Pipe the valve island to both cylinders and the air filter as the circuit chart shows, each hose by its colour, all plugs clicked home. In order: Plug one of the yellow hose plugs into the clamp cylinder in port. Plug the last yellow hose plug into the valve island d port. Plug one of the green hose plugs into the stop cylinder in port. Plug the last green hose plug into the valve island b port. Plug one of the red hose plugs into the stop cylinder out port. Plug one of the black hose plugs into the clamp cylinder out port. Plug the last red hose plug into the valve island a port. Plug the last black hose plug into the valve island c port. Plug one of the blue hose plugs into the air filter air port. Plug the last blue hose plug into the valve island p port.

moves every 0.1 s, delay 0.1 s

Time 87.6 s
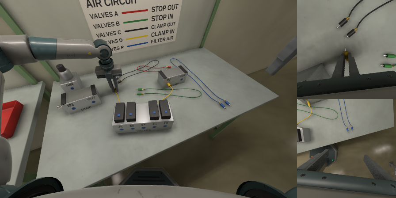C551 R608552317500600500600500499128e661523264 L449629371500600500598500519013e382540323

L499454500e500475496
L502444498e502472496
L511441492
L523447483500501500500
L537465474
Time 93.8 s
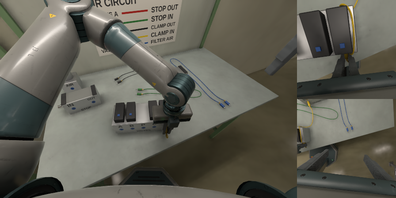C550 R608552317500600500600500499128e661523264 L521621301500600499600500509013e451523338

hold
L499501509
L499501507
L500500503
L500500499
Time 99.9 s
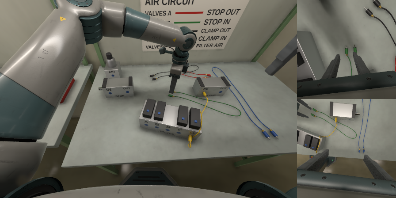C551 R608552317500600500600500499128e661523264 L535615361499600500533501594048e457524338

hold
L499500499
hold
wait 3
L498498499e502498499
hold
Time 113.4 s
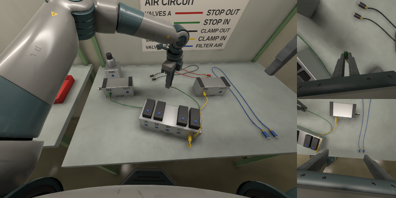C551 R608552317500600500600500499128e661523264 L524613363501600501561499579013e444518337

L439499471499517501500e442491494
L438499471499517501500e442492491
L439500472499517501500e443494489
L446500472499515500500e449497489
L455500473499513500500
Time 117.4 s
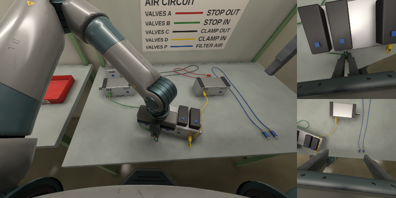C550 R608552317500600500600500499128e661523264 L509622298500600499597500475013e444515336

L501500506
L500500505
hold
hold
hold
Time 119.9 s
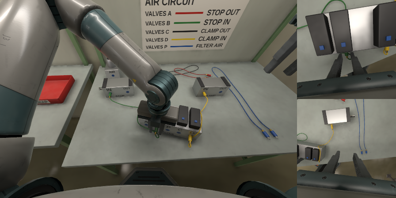C550 R607559328499600499597500476048e660524268 L509616299500600500597500475030e442513335

R496541564501540499500e484498536 L497439491e482460480
R497542567501541500500e481499539 L497435491e481461479
R497543568502542500500 L495435492e478465479
R497543568502542499500 L491436492e474469479
R497543567502542499500 L481440494e465475479
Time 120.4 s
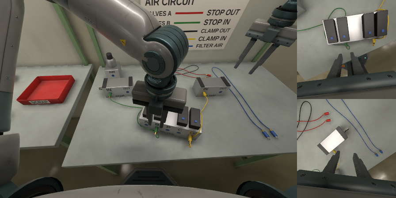C550 R606578356499600498566499425048e652523284 L508590296500600500597500475030e435496327

R496543567502541499500 L469445495e455481479
R496543568502541499500 L456456498e443491480
R496543567502541499500 L445469500e435500481
R497543566502541499500 L438483503e430511482
R497542561502540499500 L434492504e428519481
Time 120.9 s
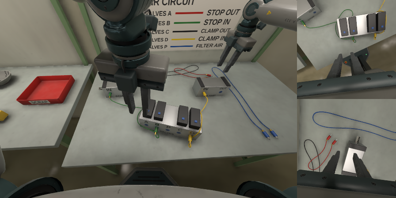C551 R605599389500600498503498400048e634528310 L489569295501600500597499475030e408488315

R498541547502537499500 L433497505e427525478
R498538531502533499500 L433499505e428529474
R499530516502525499500 L433500505e429531469
R499521506502518500500 L433500504e432535465
R499511502502510500500 L433501505e436538461
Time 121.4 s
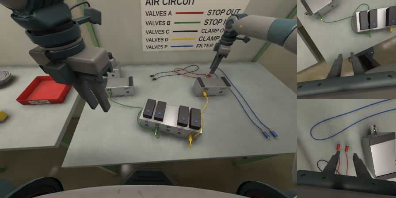C551 R604615402500600499459499409048e624536320 L461568297501600500597499475030e376500301

R500505500 L433501505e439540456
L433501506e445542454
L433500506e450542452
L433500506e456543451
L434500506e462541450
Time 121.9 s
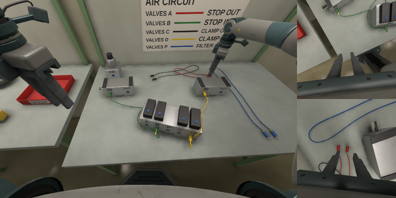C551 R605616403500600500455500410048e625537320 L432568300502600500597498475030e351518280

L433501505e468541451
L434500505e473538452
L433500505e478536455
L436500505e483532459
L449500504
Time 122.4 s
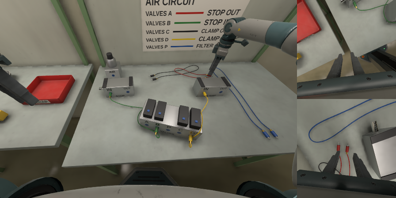C551 R605616403500600500455500410048e625537320 L404569302502600500597498475030e339535258

L464501503
L476500502
R501499499 L480500501
L481499501
L481499501e499500489
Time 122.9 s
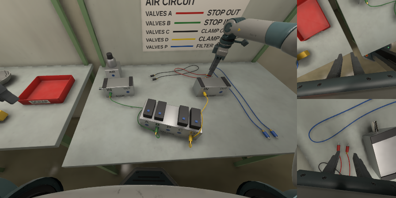C551 R605616403500600500455500410048e625537320 L391569303501600499597499475030e337541251

L483499501e498499488
L485500501e499497489
L486500500e499499490
L488499500e499499492
L491499500e499498493
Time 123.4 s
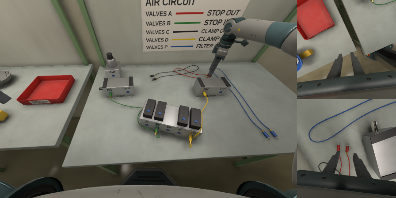C550 R605616403500600500455500410048e625537320 L385569304501600499597499475030e337541247

Le500497498
hold
hold
hold
hold
hold
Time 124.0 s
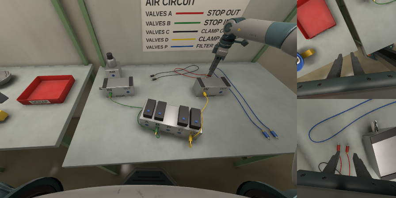C551 R605616403500600500455500410048e625537320 L383569304500600500597499475030e336540245

L502499498
hold
L502499498
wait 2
R500508498500500500481
R501518498500499500500
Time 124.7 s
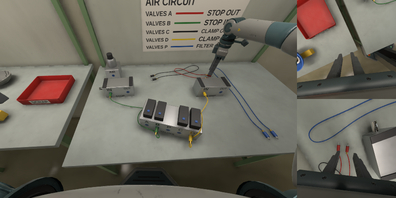C550 R605616403500600500455500410047e625537320 L384569304500600500597500475030e336540245

R501526497
R502529497500498500500
R501526497
R501522497
R501513499
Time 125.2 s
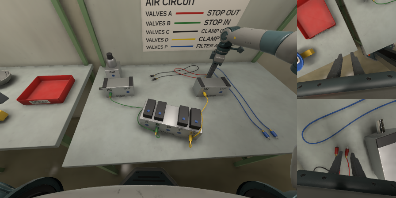C551 R605626402500600500457500410029e625542321 L384569304500600500597499475030e336540245

hold
R500501499
R500499499500500500471
hold
hold
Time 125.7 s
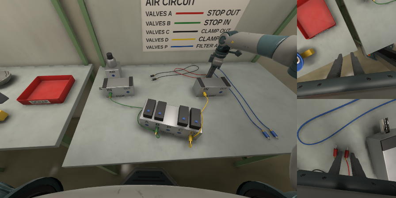C550 R605630402500600500457500410013e625544321 L384569304500600500597499475030e336540245

hold
hold
hold
R500487499500499500500
R500475499500496500500
R498462498500487500500
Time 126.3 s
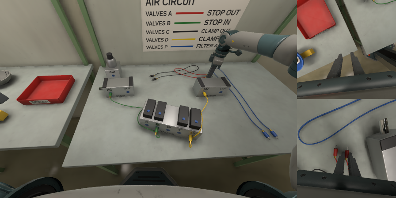C551 R605626402500600500459500409012e625542320 L384569304500600500597499475030e336540245

R493459497500477500500
R476466493500472500500
R458479489500471500500
R444490486500474500500 L501499499
R438496484499476501500e484492510
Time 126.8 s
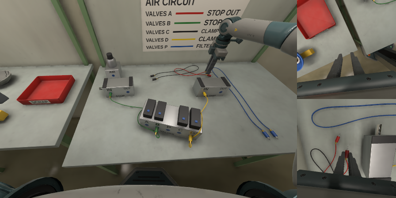C550 R595615400501600500492500400012e625537320 L384569304500600500597500475030e336540245

R436498484499478501500
R436499483499478501500
R436499480500478501500
R437499478500478501500
R439499474500479501500
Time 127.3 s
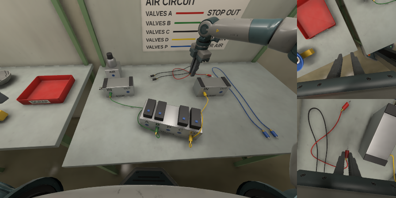C551 R565614391500600500529500404012e617533325 L384569304500600499597499475030e337540245

R440499472499478501500
R442500469499478501500e476495512
R442500468500478501500
R443499467500479500500
R443499466500479500500
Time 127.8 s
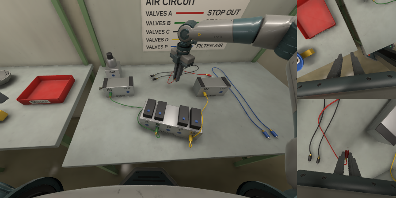C550 R539614378500600500559500419012e607531330 L384569304500600499597499475030e337540245

R443498466499479500500
R443499466499478501500
R443499467499478501500
R443499467500478501500e460497512
R443499466500479501500
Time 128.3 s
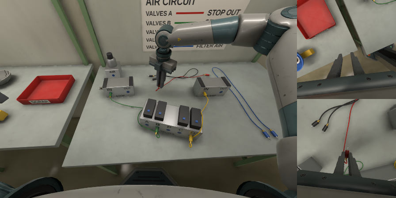C550 R516614365500600500580499440012e595530334 L384569304500600500597499475030e337540245

R443499466500479501500
R442499466500478501500
R442500467500478500500
R443501469500477500500
R445503472499477500500
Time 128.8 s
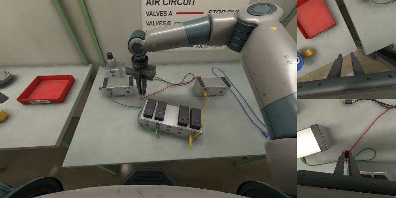C550 R488614350501600500596499473012e570530339 L384569304500600500597500475030e337540246

R454510484499474501500e455510503
R466516497500473501500e465517503
R480519507500477501500e479517502
R491516510501484501500e488516502
R497509508501491501500
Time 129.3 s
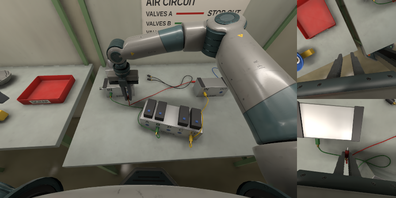C550 R474620347501600499600499506012e557535340 L384569304500600500597499475030e337540246

hold
hold
R501499500
hold
hold
R499499503
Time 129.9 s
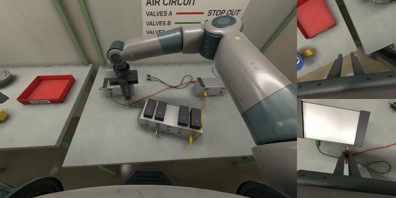C550 R473622349500600500599500511012e556537340 L384569304500600500597499475030e337540246

R498498506500501500500
R497498507
R498499507
R500499506
R501499505
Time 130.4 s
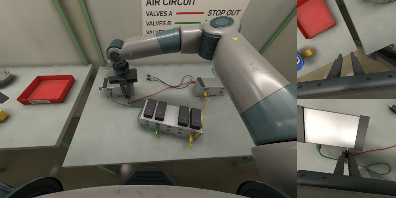C550 R472622352500600499599500510012e555538340 L384569304500600500597499475030e337540246

R501499506
R500499506
R500499506
hold
hold
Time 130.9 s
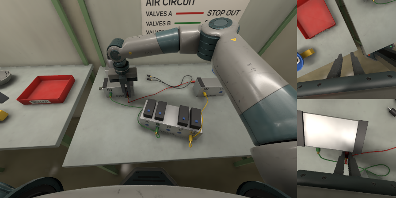C550 R472622354501600499599500510012e554538341 L384569304500600500597500475030e337540246

R500499502
hold
R500499501
R499501507
R499502512
R499502513
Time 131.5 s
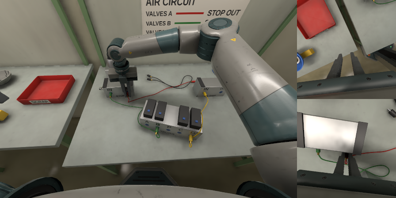C550 R472622355501600499599499510012e554539341 L384569304500600500597500475030e337540246

R499503512
R499503509
R499502507
R499501503
R500499498
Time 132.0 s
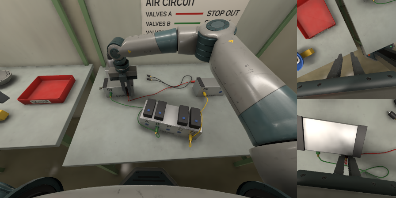C550 R472622357501600498599499510012e553539341 L384569305500600500597500475030e337540247

R500499497
hold
hold
hold
R500499498500499500517
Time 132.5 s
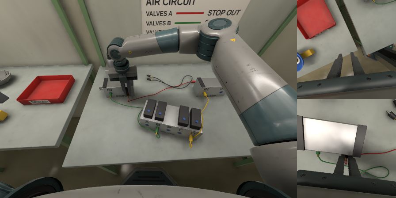C551 R472622356501600499600499510012e554538340 L384569304500600500597499475030e337540245

hold
R501499498500500500500
hold
R501492498
R501481496
